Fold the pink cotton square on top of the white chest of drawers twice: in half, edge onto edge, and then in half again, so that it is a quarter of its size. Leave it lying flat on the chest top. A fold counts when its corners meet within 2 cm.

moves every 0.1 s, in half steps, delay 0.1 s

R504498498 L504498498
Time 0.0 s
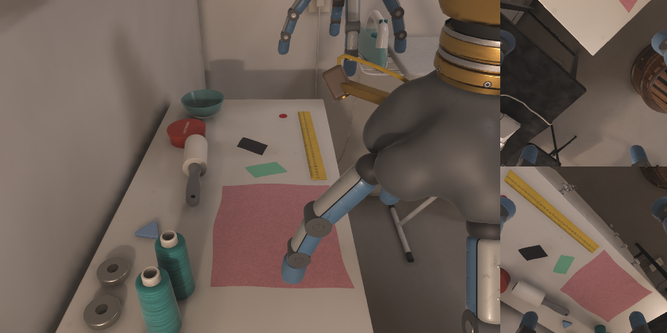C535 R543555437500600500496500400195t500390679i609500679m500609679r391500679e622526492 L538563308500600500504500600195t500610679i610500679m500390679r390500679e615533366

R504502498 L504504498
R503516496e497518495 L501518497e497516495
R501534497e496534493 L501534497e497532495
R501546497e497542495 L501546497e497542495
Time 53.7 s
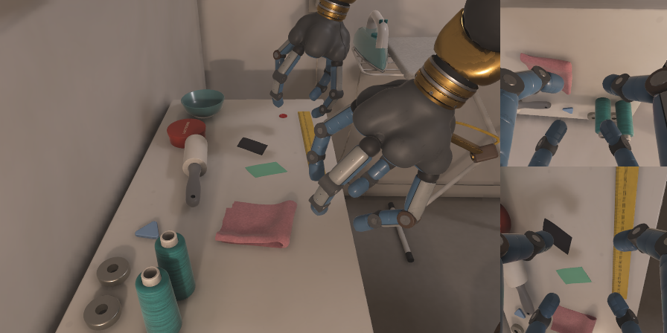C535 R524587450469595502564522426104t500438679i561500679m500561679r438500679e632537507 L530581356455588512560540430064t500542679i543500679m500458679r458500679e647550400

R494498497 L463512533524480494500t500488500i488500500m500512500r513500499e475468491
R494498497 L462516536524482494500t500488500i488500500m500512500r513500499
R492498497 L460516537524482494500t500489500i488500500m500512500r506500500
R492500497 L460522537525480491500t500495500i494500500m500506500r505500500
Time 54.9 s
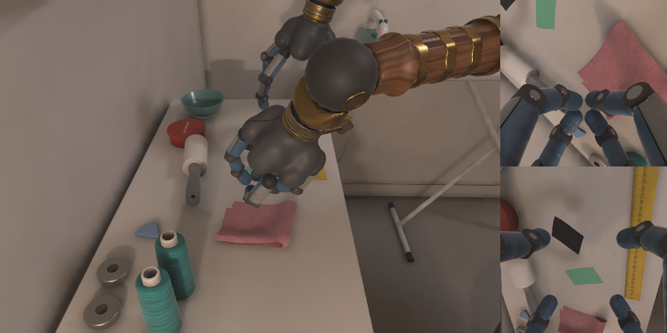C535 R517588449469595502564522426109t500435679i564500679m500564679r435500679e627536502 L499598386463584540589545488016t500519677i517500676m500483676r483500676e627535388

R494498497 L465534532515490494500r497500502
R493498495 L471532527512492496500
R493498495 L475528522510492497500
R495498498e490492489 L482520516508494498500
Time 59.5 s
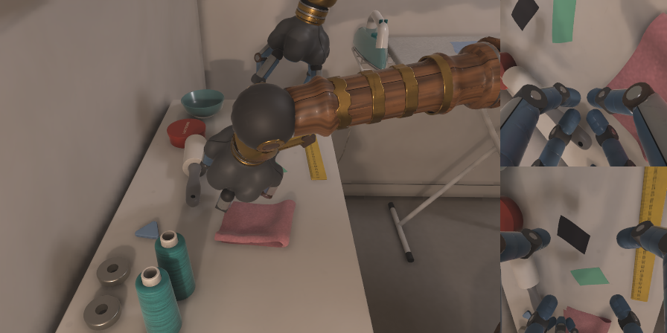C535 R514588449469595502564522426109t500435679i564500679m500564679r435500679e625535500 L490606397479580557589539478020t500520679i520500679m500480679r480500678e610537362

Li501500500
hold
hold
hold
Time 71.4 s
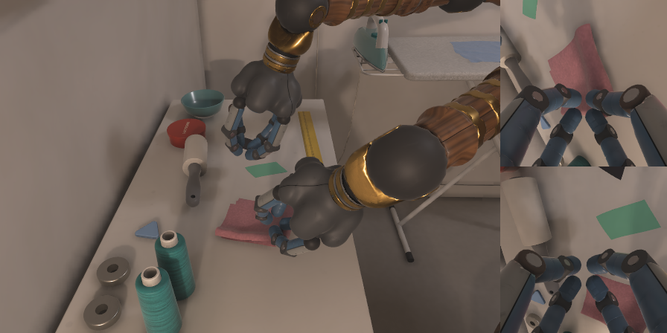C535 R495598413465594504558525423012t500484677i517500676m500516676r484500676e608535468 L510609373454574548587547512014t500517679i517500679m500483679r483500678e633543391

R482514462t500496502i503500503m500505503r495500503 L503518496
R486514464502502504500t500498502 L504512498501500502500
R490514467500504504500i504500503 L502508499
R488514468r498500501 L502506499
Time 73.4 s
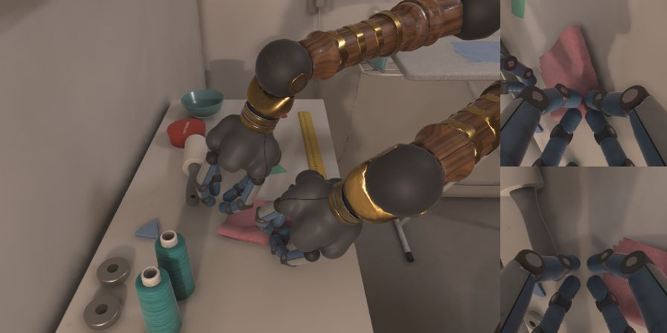C535 R484612393460591508550529419019t500481679i519500679m500519679r481500679e604540438 L510614373453574548587548512013t500516679i517500679m500483679r483500679e633547391

R502512499500500500500 Lr498501500
R504510498 Lr498501501
R504508500 Lt500504502
R507508501
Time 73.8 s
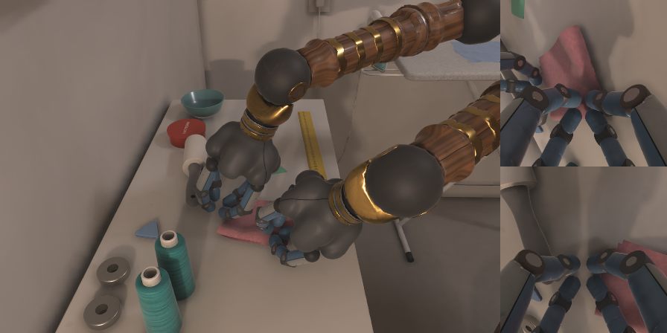C535 R484614392460591508550529419018t500481679i519499678m500518678r481500679e604541437 L510614373453574548587548512014t500517678i517500679m500483679r483500679e633547391

R507508501500502500500 Lt500504503
R506506503500504500500i502502501m501502501
R507506505500504500500m502503501 Lt500505503
R507504505500506500500i504502502m503504502e496496488
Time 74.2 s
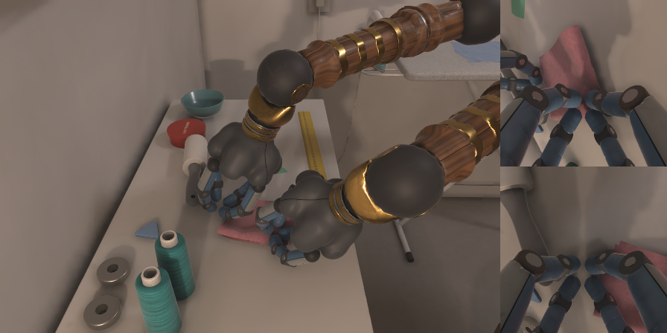C535 R484615393460591508549529418017t500481679i517499678m498517678r481500679e604542438 L510614373453574548587548512013t500516679i517500679m500483679r483500679e633547390

R508504507502506499500i505502502 Lr498501501
R506504508502506499500i506502503m504505503
R507504510499506498500i507502503
R507504510499506498500m505505503 Lt500506502
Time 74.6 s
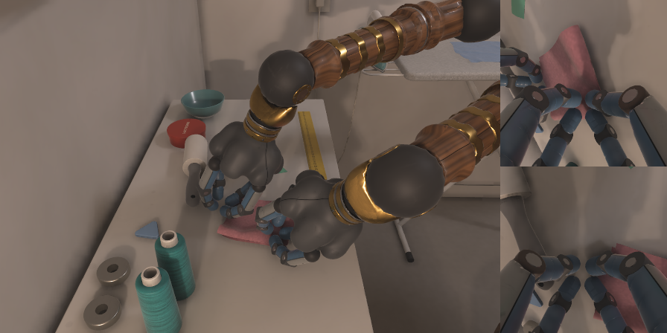C535 R485615394460591510545529416017t500481679i517500677m498518678r481500679e604541438 L510614373453574548587548512014t500516679i517500679m500483679r483500679e633547390

R509506509502506499500i507501504m505505503 Lr497501501
R508506507502504499500i507500504m506506503
R505506504i508500504
hold
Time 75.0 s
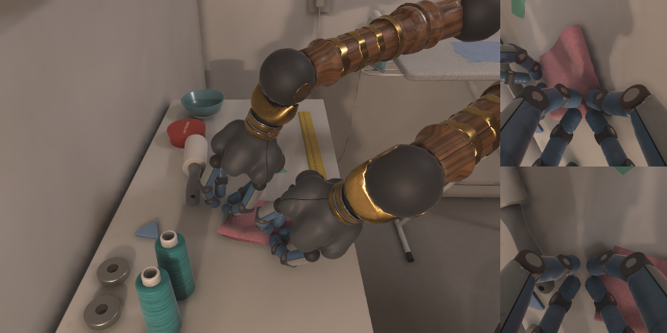C535 R486614395461591511543529414018t500481679i517501678m499518678r481500679e604541439 L510614373453574548587548512014t500517678i517500679m500483679r483500679e633547390

Ri509499504m506506503
hold
R503508505500502500500i509499504m506507503 Lt500506503
R505508509500504500500i510499504
R504508512502506499500
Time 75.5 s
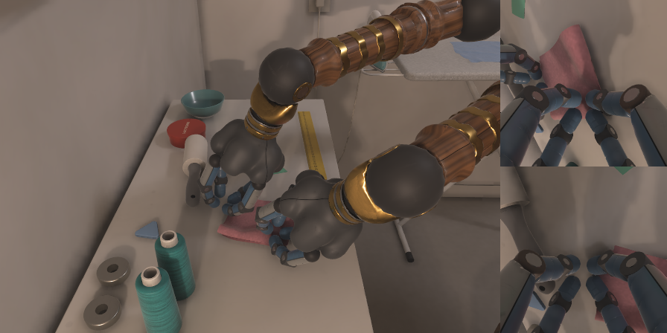C535 R486614395461591511542528414019t500481679i518501678m500519679r481500679e604541439 L510614373453574548587548512014t500517679i517500679m500483679r483500679e633547390

R506508511502506499500i509499504m506507502 Lr498501501
R507510512m506506502
R507510512502504499500 L502504499
R506510511502504499500
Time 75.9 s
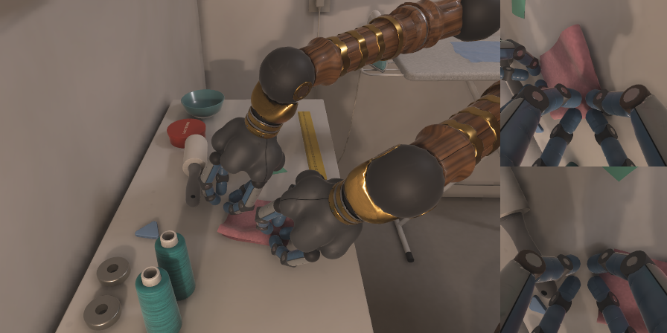C535 R486614397461591512539529412020t500481679i520500679m501520679r481500679e604541440 L510614373453574548587548512014t500517679i517500679m500483679r483500679e633547390

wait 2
R505510504
R505508504m505504503
R503500501502494499500
R500492496502488499500
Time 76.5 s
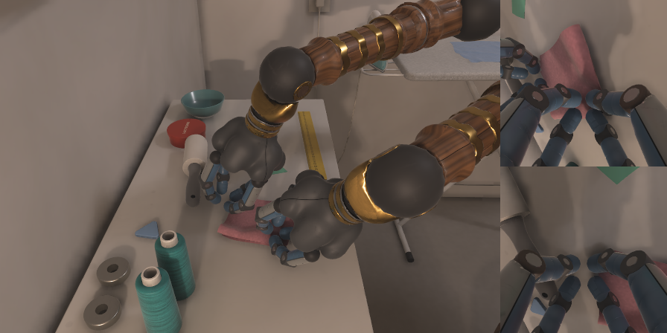C535 R486614397461591513538529412020t500481679i520500679m501521679r481500679e604541440 L510614373453574548587548512014t500517679i517500679m500483679r483500679e633547390

R496492488500488500500i506500502m503504502
R494496480500490500500m500502501
R492500477500490500500i500501500m499501500
R494504480501492502500i498501499m498500499 L502504499
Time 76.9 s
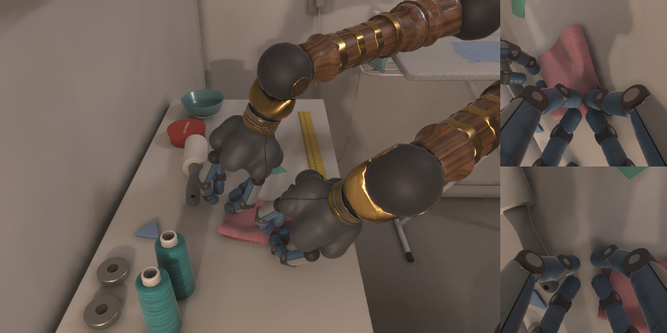C535 R485613395461592510545529415023t500481679i526499682m505523681r481500679e604540439 L510614373453574548587548512014t500517679i517500679m500483679r483500679e633547390

R501510488501496502500i497501499m498499499
R503514496i497501499m497499499
R505512502500504500500i498502499m497500500 Lt500505503
R508508503500506500500i499503500m497501501 Lr498500501
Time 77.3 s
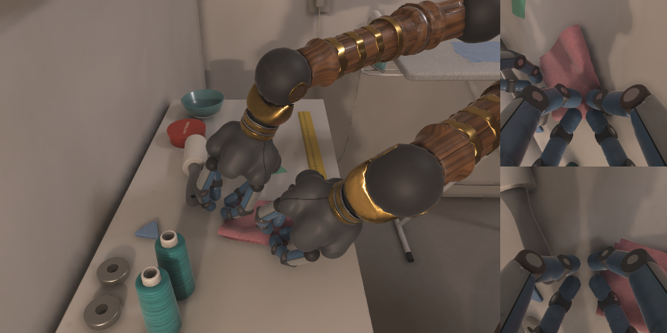C535 R484614392460591509548529417019t500481679i521498679m502520679r481500679e604541436 L510614373453574548587548512015t500518679i517500679m500483679r483500679e633547390

R509506504500506500500
R510506506500508500500i502504501m499503502
R510504506500508500500 L502504499
R510504506500508500500m502503502 Le493496495
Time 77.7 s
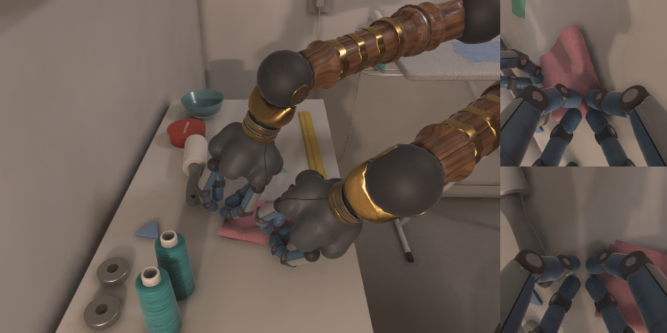C535 R485615393461591511544529415018t500481679i518500678m498518678r481500679e604541437 L510614373453574548587548512014t500517679i517500679m500483679r482500679e633547390

R512504505500508500500i504502502m503503502
R512504505500508500500i505501503m504504502 Lr499500501
hold
Ri506500503m505504502
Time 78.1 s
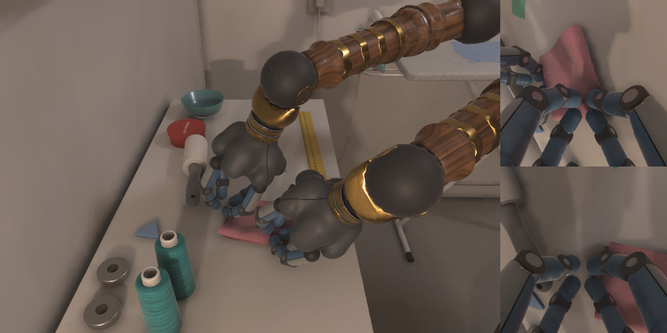C535 R486614394461591512539529413018t500481679i517501678m497518678r481500679e604542438 L510614373453574548587548512014t500517679i517500679m500483679r482500679e633546391

hold
Ri507500503m505505502 Lt500506502
Rm505505502
R505506506502502499500
R505506509i507499503m505505502
R506506511502502499500i508499503
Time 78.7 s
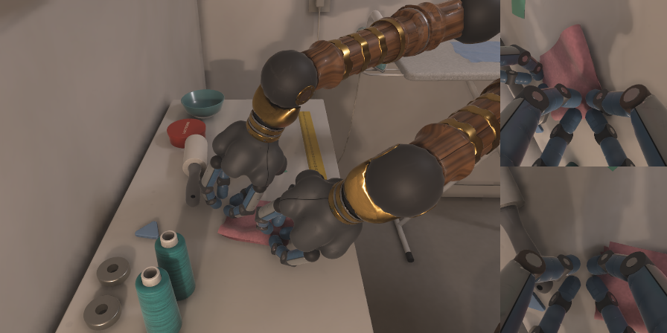C535 R487614394461591513538529412019t500481679i518501678m499519678r481500679e604542438 L510614373453574548587548512015t500518679i517500679m500483679r483500679e633546391

R506506511500504500500 Lr499501500
R504508512500504500500i507499503
R505508513m504505502
R506508511502502499500 Lr498500500
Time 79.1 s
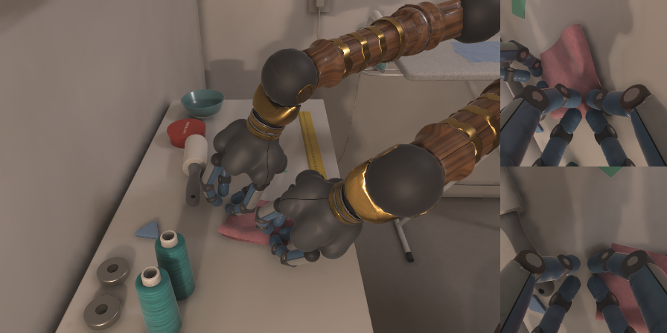C535 R487614396461591513537529411019t500481679i520500679m500520679r481500679e604542439 L510614373453574548587548512015t500518679i517500679m500483679r483500679e633546391

hold
Ri506500503
Rm504504503 Lt500505503
R504506503 Lr499500501
R504498503
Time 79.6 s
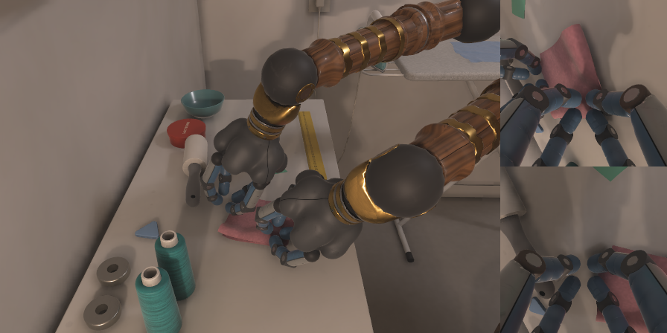C535 R487614396461591514536529411020t500481679i520500679m500520679r481500679e604542440 L510614373453574548587548512014t500517679i517500679m500483679r482500678e633546391

R503490501i505500503m503504502
R502478499e496482488 Lt500505502
R501470497i498500500m499500500
R498470496i495500497m497497498
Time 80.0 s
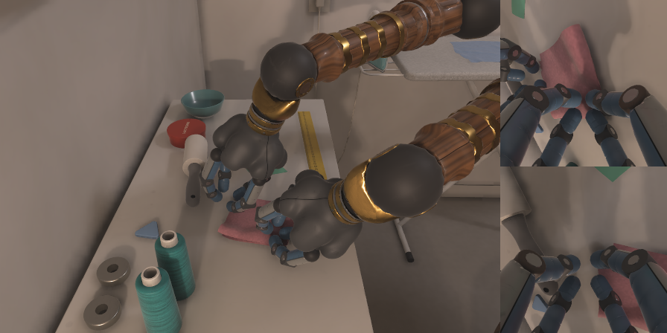C535 R487611396462591514536529411023t500481679i525500682m503523681r481500679e604540440 L510614373453574548587547512014t500517679i517500679m500483679r482500679e633546391

R500480496i495500497
R499488498m498497498
R502494499
Ri499500500
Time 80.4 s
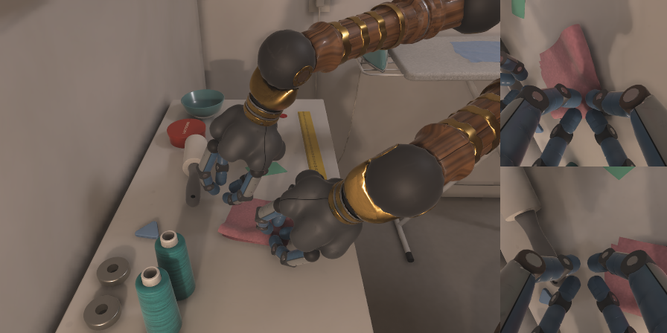C535 R486607396462591514536529411020t500481679i520500679m500520679r481500679e603537439 L510614373453574548587547512014t500517679i517500679m500483679r483500679e633546391

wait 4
R503498501
Lr499501501
hold
hold
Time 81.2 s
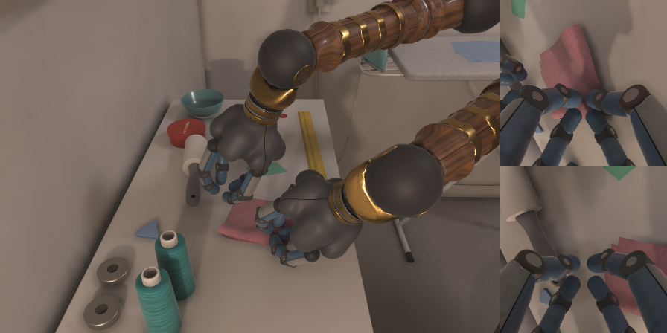C535 R486607396462591514536529411020t500481679i520500679m500520679r481500679e603537439 L510614373453574548587547512014t500517679i517500679m500483679r483500679e633546391

R511498508500494500500
R521500518500486500500
R527500526500478500500
R531502529500474500500 Lr499500501
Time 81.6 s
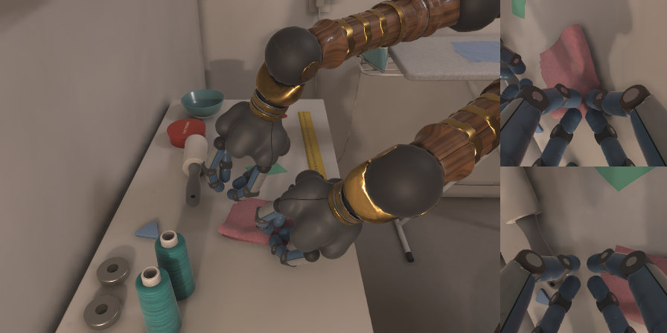C535 R489607399461591512542529414020t500481679i520500679m500520679r481500679e604538446 L510614373453574548587547512014t500517679i517500679m500483679r483500679e633546391

R534508525499474498500
R532514517499474498500
R523520510499480498500
R514526506499488498500
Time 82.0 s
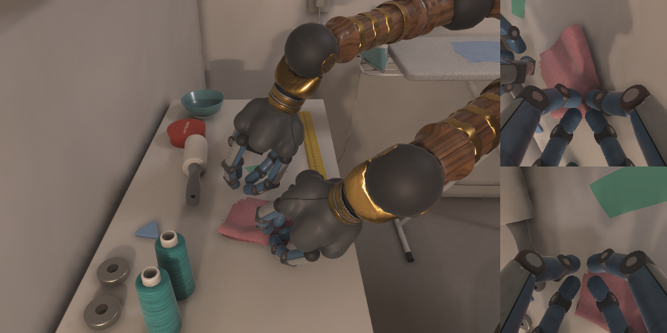C535 R495610404459591504559529424020t500481679i520500679m500520679r481500679e608542462 L510614373453574548587548512014t500517679i517500679m500483679r483500679e633546391

R507522501500494500500
R504514498
R502510499 Lr498501500
R501508497
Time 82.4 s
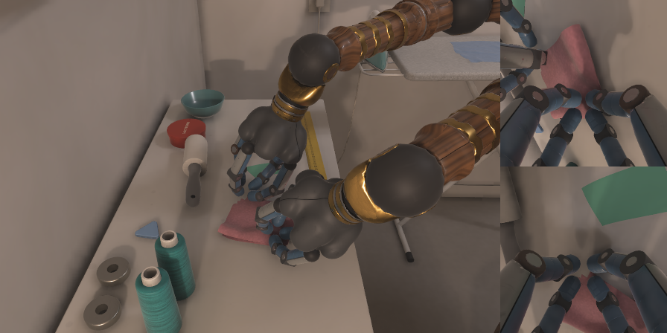C535 R496614404459591502562529427019t500481679i519500679m500519678r481500679e610546465 L510614373453574548587548512014t500517679i517500679m500483679r483500679e633546391

R498508496500498500500
R495506496500494500500i502501501
R493506495500494500500m500503502
R492506493500494500500i504502501e492496481
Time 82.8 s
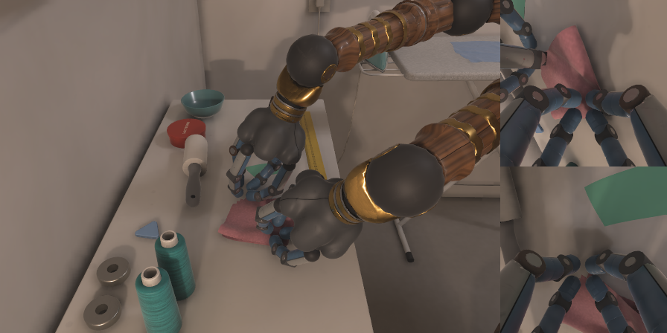C535 R495615404459591501564529428017t500481679i517499678m500517677r481500679e609546464 L510614373453574548587548512014t500517679i517500679m500483679r483500679e633546391

R492504493500494500500i504502502
R492504493500492500500i505502502m500505503
R492504493500492500500i505502503m500506503
R492506493500494500500
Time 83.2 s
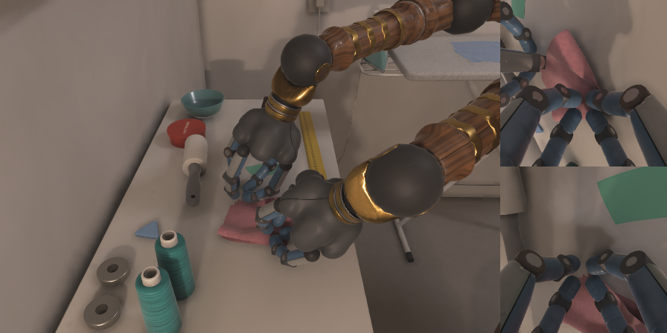C535 R493615403460592499568529432017t500481679i518500677m500517678r481500679e609545462 L510614373453574548587548512014t500517679i517500679m500483679r483500679e633546390

R492506493499494503500i505501503m500506503
R492506493499494503500m500507503
Ri506501503
Rm501507503 Lr499500501
